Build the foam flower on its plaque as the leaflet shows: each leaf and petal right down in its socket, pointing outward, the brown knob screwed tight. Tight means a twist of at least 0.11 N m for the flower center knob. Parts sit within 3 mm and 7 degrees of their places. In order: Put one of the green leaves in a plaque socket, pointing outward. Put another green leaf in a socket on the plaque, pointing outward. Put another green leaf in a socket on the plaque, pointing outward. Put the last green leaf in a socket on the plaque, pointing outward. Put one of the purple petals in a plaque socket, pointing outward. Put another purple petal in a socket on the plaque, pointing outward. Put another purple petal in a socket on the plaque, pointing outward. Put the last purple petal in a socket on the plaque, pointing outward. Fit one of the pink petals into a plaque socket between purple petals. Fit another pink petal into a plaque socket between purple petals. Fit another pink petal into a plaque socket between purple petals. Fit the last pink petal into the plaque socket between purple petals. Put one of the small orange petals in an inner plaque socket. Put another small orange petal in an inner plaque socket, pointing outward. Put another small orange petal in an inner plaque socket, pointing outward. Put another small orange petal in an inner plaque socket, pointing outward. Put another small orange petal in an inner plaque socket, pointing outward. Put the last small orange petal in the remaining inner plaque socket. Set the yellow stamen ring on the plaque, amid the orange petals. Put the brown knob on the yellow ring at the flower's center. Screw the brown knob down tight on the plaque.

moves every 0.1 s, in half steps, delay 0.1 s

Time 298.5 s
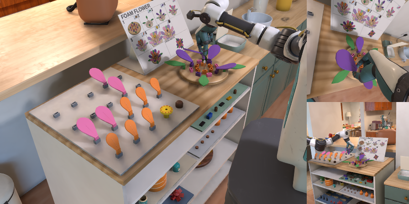C537 R549656548508596473470528591005t515532624i516559625m506545563r490542556l478542551e608616480

R495494510510462503500t500509498i502491497
R495496510512462503500
R493500509512464503500t500508498i501492497
R495504510512464503500t501510497i501490497
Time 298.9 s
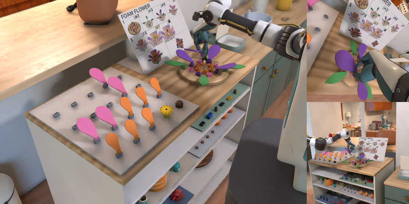C537 R548655551512598481447522582005t515532624i516558625m506545563r490542556l478542551e610614480

R495506510512464503500t501508498i501492498
R495514510514464503500t501509497i501491497
R495526510514466503500t501511497i501489496
R495548508510472505500t501513496i502487495
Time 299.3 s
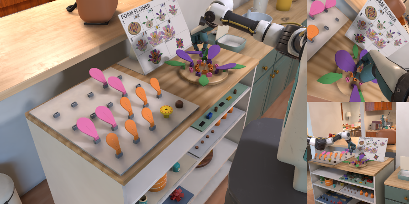C537 R547657554513599495425513565005t515532624i516559626m506544563r490542556l478542551e611613480

R496564506508478503500t502515496i503486495
R496568502506488502500t502517495i503484494
R498560498t502518494i503482493
R500546496t502515495i502485494m500501499r500501499
